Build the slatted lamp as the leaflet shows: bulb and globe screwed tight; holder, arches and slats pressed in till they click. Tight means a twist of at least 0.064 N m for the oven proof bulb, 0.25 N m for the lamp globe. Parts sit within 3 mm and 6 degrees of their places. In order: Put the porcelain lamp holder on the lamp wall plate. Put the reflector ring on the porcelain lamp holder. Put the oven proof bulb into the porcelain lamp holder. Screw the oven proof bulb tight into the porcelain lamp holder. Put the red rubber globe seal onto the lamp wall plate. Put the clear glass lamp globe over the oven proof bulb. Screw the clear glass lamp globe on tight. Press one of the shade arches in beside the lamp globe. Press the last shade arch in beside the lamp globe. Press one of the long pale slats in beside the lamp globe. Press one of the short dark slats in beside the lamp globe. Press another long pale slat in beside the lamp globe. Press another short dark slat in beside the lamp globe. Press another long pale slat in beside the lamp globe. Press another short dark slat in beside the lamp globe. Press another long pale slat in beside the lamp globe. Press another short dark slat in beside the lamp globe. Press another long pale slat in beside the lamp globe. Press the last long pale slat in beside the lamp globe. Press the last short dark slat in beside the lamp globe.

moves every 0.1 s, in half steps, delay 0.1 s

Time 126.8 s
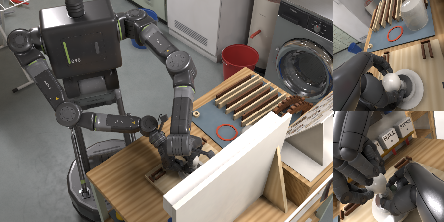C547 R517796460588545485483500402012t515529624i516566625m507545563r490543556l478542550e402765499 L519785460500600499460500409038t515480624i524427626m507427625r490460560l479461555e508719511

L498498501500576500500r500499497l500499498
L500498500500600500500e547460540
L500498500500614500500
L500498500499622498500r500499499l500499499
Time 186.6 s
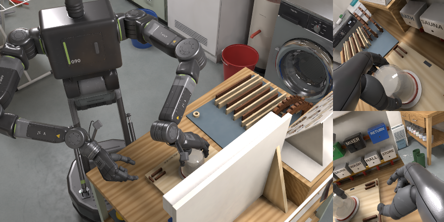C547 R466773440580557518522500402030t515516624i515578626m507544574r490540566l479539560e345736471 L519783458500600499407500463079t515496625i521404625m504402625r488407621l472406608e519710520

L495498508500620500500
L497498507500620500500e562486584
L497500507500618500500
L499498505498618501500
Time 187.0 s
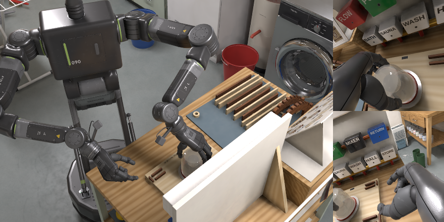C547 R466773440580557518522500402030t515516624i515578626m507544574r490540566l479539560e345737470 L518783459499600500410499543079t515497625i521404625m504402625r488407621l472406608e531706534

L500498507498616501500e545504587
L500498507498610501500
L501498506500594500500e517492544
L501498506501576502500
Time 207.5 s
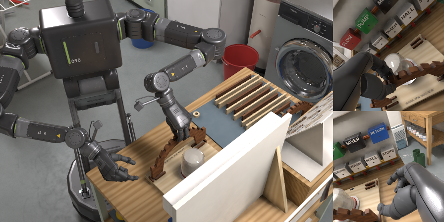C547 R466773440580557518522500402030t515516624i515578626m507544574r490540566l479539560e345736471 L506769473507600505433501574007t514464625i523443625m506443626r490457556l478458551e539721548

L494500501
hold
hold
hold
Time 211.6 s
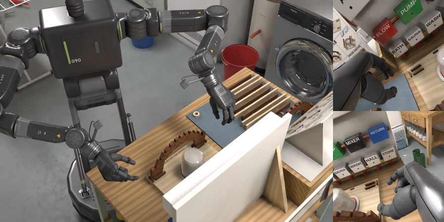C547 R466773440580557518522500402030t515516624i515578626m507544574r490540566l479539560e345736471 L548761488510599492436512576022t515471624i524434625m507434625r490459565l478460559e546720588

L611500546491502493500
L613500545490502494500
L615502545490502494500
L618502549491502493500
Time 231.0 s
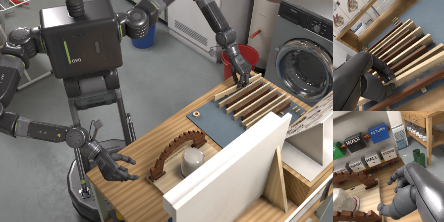C547 R466773440580557518522500402030t515516624i515578626m507544574r490540566l479539560e345736471 L576794571505600493439508579003t515463623i524445625m506443623r491460560l479460555e517702641

L473460411502538499500
L471476405502542499500
L474478406503542501500r499499499l500499498
L475476408501542502500
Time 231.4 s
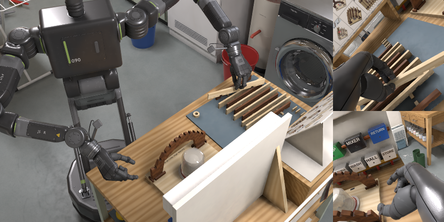C547 R466773440580557518522500402030t515516624i515578626m507544574r490540566l479539560e345736471 L571785555503600493460508591003t515463623i524446625m507444623r491459557l479459553e520707639

L474476410500542500500
L474478410500542500500t503486495r500499499
L474480410502542499500
L473478409502542499500
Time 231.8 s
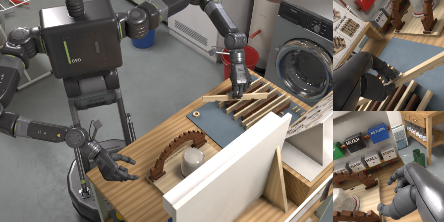C547 R466773440580557518522500402030t515516624i515578626m507544574r490540566l479539560e345736471 L566781537501600493488507599003t515463623i524446625m507444623r490458556l478458551e529713630

L474478406502540499500
L473476404500540500500
L473478404500542500500
L469478405500542500500
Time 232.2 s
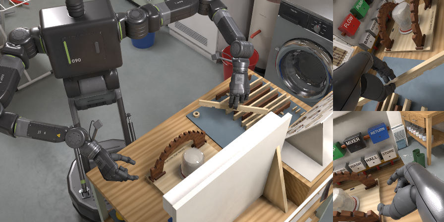C547 R466773440580557518522500402030t515516624i515578626m507544574r490540566l479539560e345736471 L562778519500600495516505599003t515463623i524446625m507444623r490458556l478458551e538717615

L467482406502542499500
L462482409502540499500
L454486411502542499500
L447490415502542499500
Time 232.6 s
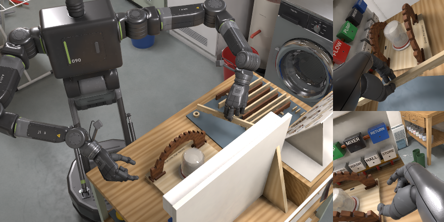C547 R466773440580557518522500402030t515516624i515578626m507544574r490540566l479539560e345736471 L555774500498600496543505590003t515463623i524446625m507444623r490458556l478458551e545720596

L442496418502542499500
L443504424500538500500
L448516433500536500500e494506408
L464526456502524499500
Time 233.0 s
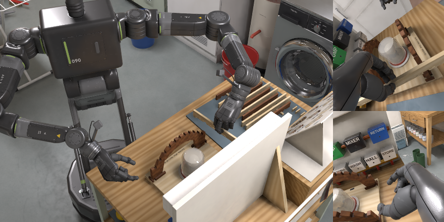C547 R466773440580557518522500402030t515516624i515578626m507544574r490540566l479539560e345736471 L545774484497600497567504575003t515463623i524446625m507444623r490458556l478458551e546722576

L484528481500512500500
L497524499
L499516505
L497506502
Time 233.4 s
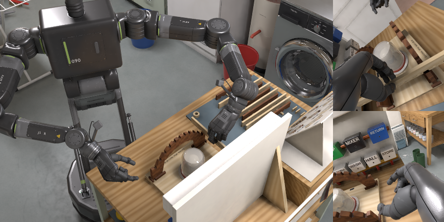C547 R466773440580557518522500402030t515516624i515578626m507544574r490540566l479539560e345736471 L541779478497600498575503567003t515463623i524446625m507444623r490458556l478458551e545723568

hold
hold
hold
hold
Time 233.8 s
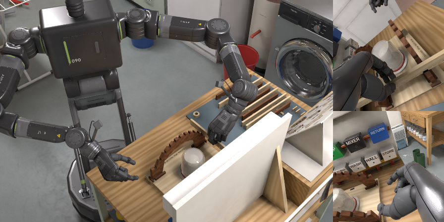C547 R466773440580557518522500402030t515516624i515578626m507544574r490540566l479539560e345736471 L541781478497600498574504567003t516463623i524445626m507444623r490458556l478458551e545724568

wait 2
L498496504t503486495m499506497r500499500
hold
L498496504
hold
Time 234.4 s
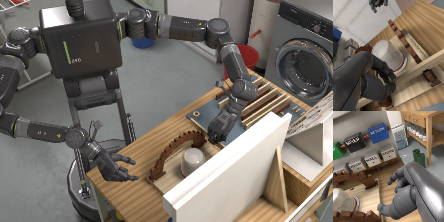C547 R466773440580557518522500402030t515516624i515578626m507544574r490540566l479539560e345736471 L541781479497600498574504567003t516463623i524445626m506444623r490457556l478458551e545724568

hold
hold
L497500502497498499500
L497504502492496502500
L498506504491496505500
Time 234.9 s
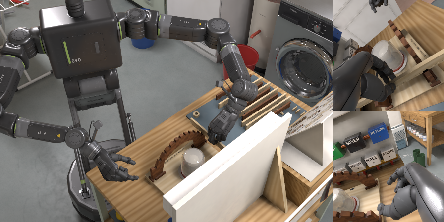C547 R466773440580557518522500402030t515516624i515578626m507544574r490540566l479539560e345736471 L541781479497600497574504567003t516463623i524445626m506444623r490457556l478458551e545724568

L499508503495496503500
L498508501
L498510501
L498508501
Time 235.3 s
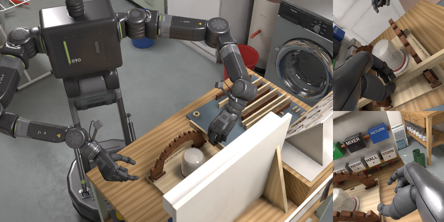C547 R466773440580557518522500402030t515516624i515578626m507544574r490540566l479539560e345736471 L541783479495600494572508569003t516463623i524445626m506444623r490457556l478458551e545725570

L498506501
L497506502
L497508502
L498510501
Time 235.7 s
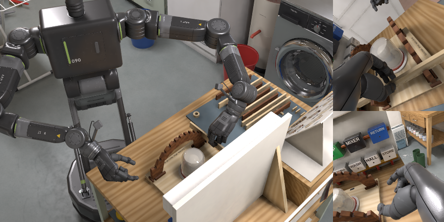C547 R466773440580557518522500402030t515516624i515578626m507544574r490540566l479539560e345736471 L541785479495600494572508569003t516463623i524445626m506444623r490457556l478458551e545725570

L498512501
hold
L498496501
L498496501
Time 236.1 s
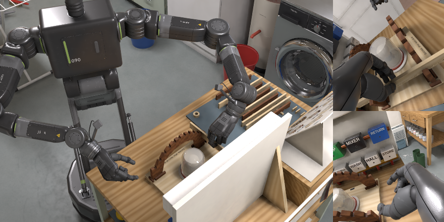C547 R466773440580557518522500402030t515516624i515578626m507544574r490540566l479539560e345736471 L541785479495600493572508569003t516463623i524446625m506445622r490457556l478458551e545726570

hold
hold
hold
hold
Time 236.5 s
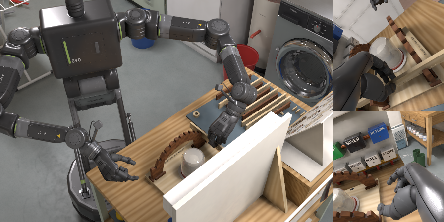C547 R466773440580557518522500402030t515516624i515578626m507544574r490540566l479539560e345736471 L541785479495600494572508569003t516463623i524446625m506444623r490457556l478458551e545726570

L497496502t501490497i498506498m500505498
Lt500497499i499502499m500501499
L497494502t500501500i500499500m500499500
L498488504t500501500i500499500m500499500
L500466512500496500500t501502500i500498500m500498500
L504446526500490500500t501502500i500498500m500497500
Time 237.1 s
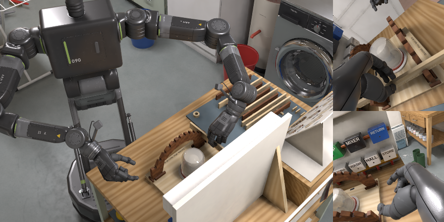C547 R466773440580557518522500402030t515516624i515578626m507544574r490540566l479539560e345736471 L541784479495600494572508569007t516465624i524444626m506443623r490457556l478458551e545726570

L511454554500476500500i500497500m500498500
L520480581500466500500t499501500i500495500m500498501r500500503l500502504
L525502597503460501500t499501501m500498502r500501504l500501503
L526508599503458501500t499502501m500498502r500504505l501502506
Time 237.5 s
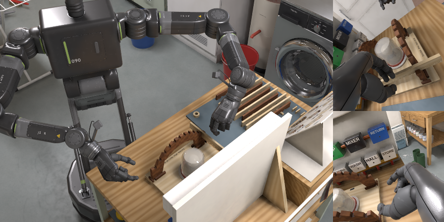C547 R466773440580557518522500402030t515516624i515578626m507544574r490540566l479539560e345736471 L544778490496600493559508580012t516467624i524439626m506440623r490457558l478460553e546722583

L526510594501458502500m500498501r500502505
L527510596500458500500r500500504l501501504
L528508597501458502500r500499503
L529506599503458501500r500500502e464480591
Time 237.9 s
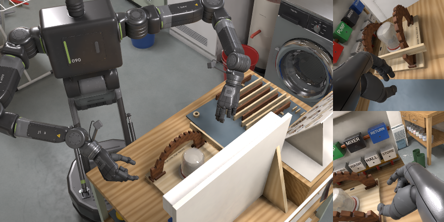C547 R466773440580557518522500402030t515516624i515578626m507544574r490540566l479539560e345736471 L550780509498600493534507594016t515469625i524438626m507438625r490459564l479461558e543718605

L532508600503458501500l500500501e457478588
L532508597502458499500r500501501e455476580
L533508599503458501500r500500501
L533504594503458501500
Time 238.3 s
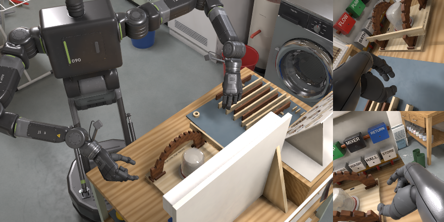C547 R466773440580557518522500402030t515516624i515578626m507544574r490540566l479539560e345736471 L557782529499600494506506600016t515469625i524438626m507438625r490460566l479461560e534713622

L531506595503460501500
L530506594502460499500
L528504597502458499500
L525504597502458499500
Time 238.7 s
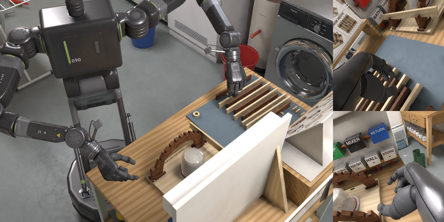C547 R466773440580557518522500402030t515516624i515578626m507544574r490540566l479539560e345736471 L564784548501600495478505597016t515469625i524438626m507438625r490460566l479461560e525707634

L527502596503458501500
L529506595501458502500
L528520590503460501500
L525536581502462499500
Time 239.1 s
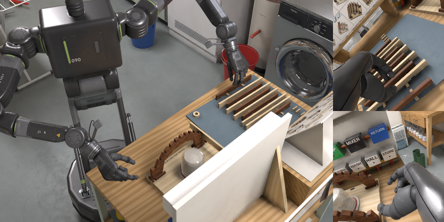C547 R466773440580557518522500402030t515516624i515578626m507544574r490540566l479539560e345736471 L569785567501600496451504587016t515469625i524438626m507438625r490460566l479461560e515700642

L517550553502474499500
L508552525500486500500
L502536503
L500514500
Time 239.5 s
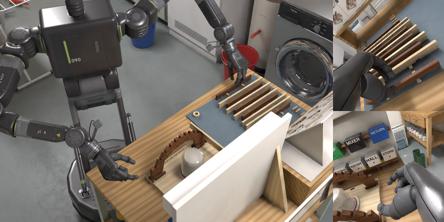C547 R466773440580557518522500402030t515516624i515578626m507544574r490540566l479539560e345736471 L572795576502600496438504578016t515469625i524438626m507438625r490460566l479461560e515698642

hold
hold
hold
hold
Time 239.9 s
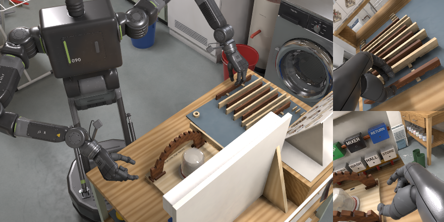C547 R466773440580557518522500402030t515516624i515578626m507544574r490540566l479539560e345736471 L573795577502600497438504578016t515469625i524438626m507438625r490460566l479461560e516699641

hold
L499498494
L499498494
hold
hold
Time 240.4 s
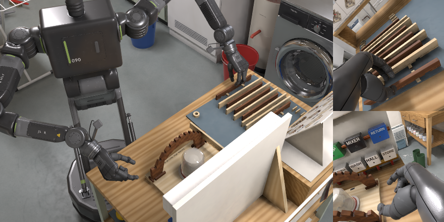C547 R466773440580557518522500402030t515516624i515578626m507544574r490540566l479539560e345736471 L573796576502600497438504578016t515469625i524438626m507438625r490460566l479461560e516698640

L499498498
hold
L497502499t500498500i500501500m500501501
L496510500502500499500
L496520500t500499500m500501500
L496528498
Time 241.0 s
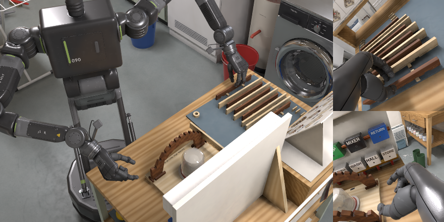C547 R466773440580557518522500402030t515516624i515578626m507544574r490540566l479539560e345736471 L572797576502600497438503578014t515467625i524439626m507439626r490460566l479461560e517698640

L498526497
hold
hold
hold
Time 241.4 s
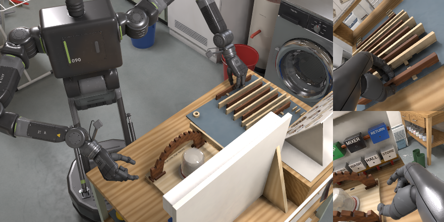C547 R466773440580557518522500402030t515516624i515578626m507544574r490540566l479539560e345736471 L572801576502600497438503578014t515467625i524439626m506439625r490460566l479461560e520699638

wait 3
Lt500494500i500506500m500505500
hold
Lt500494500i500507500m500505500
Lt500499500i500502500m500506500
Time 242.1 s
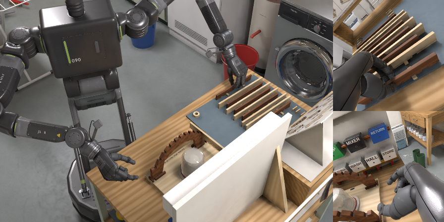C547 R466773440580557518522500402030t515516624i515578626m507544574r490540566l479539560e345736471 L572801576502600497438503578006t515464625i524443626m507443626r490460566l479461560e520699638

Lt500492497i499504498m500503498l500500499
Lt501484494i498507497m499505497r500500497l500500498
L496484498t502478491i498509496m499507495l501500497
L496454498t502480492r500500497
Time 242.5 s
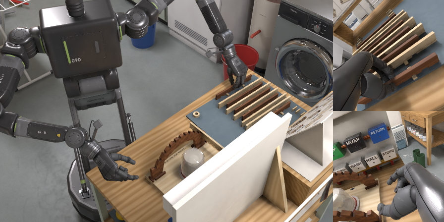C547 R466773440580557518522500402030t515516624i515578626m507544574r490540566l479539560e345736471 L572801576502600497438503578003t515462625i524444626m506444625r490460564l479461558e520699638

L492428484500506500500i498510496m499509496r500500497l501499497
L487422454501516502500t502481493
L484432426500528500500r500500497l500500498
L480452407500536500500r500500497l500500498
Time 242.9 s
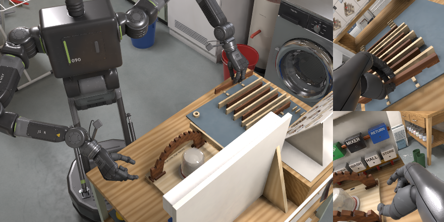C547 R466773440580557518522500402030t515516624i515578626m507544574r490540566l479539560e345736471 L571789571502600498443503582003t515462624i524444626m506444625r491460561l479460555e515696641

L478468401500540500500
L475472399500542500500r499499497l500499498
L473468400500542500500
L469466397498542501500
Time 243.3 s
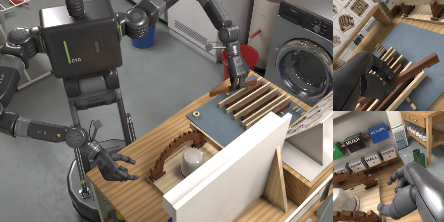C547 R466773440580557518522500402030t515516624i515578626m507544574r490540566l479539560e345736471 L567782552501600497467503595003t515462624i524444626m506444625r490459558l479460552e521701637

L468466396498542501500i497510496r500499499l500499499
L471464396500542500500
L472464395500542500500
L473468397500542500500r500499499
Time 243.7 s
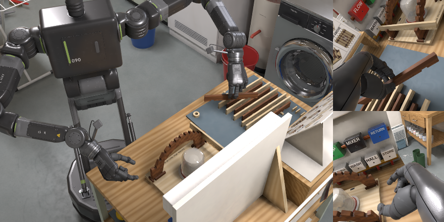C547 R466773440580557518522500402030t515516624i515578626m507544574r490540566l479539560e345736471 L561776532500600497496503600003t515462624i524444626m506444625r490458557l478459551e530708628

L475472399500542500500
L476472400500542500500
L472474403499542498500
L467478406499542498500
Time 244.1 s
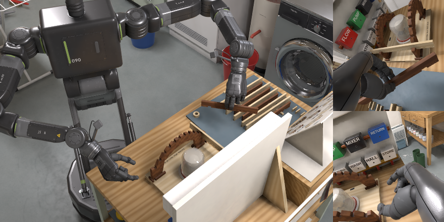C547 R466773440580557518522500402030t515516624i515578626m507544574r490540566l479539560e345736471 L556770512499600498525503597003t515462624i523444626m506444625r490458556l478459551e540714611

L459482408500542500500
L451486410500540500500
L445490412500540500500
L441492412499542498500
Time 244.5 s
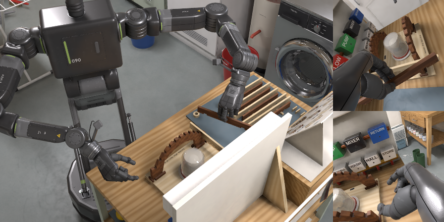C547 R466773440580557518522500402030t515516624i515578626m507544574r490540566l479539560e345736471 L548768494498600498551503586003t515462624i523444626m506444625r490458556l478459551e545721592

L441498417498542501500
L445510423498538501500
L456522442500528500500e490512425
L476528468
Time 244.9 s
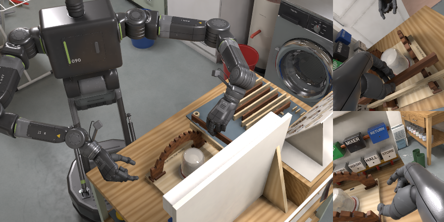C547 R466773440580557518522500402030t515516624i515578626m507544574r490540566l479539560e345736471 L538769478497600498572503570003t515462624i523444626m506444625r490458556l478459551e545725571

L494526490499504498500
L500520500
L498510501
L498502501
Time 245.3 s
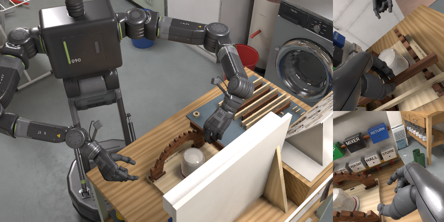C547 R466773440580557518522500402030t515516624i515578626m507544574r490540566l479539560e345736471 L536774475498600498574503567003t515462624i523444626m506444625r490458556l478459551e544727566

hold
hold
hold
hold
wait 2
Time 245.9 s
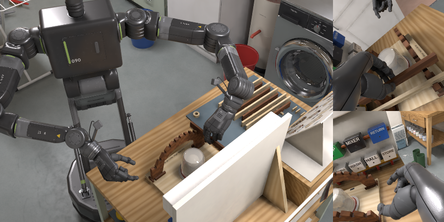C547 R466773440580557518522500402030t515516624i515578626m507544574r490540566l479539560e345736471 L536774475498600498574503567003t515462624i523444626m506444625r490458556l478459551e544727566

L496496505
hold
hold
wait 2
L497500499498500504500
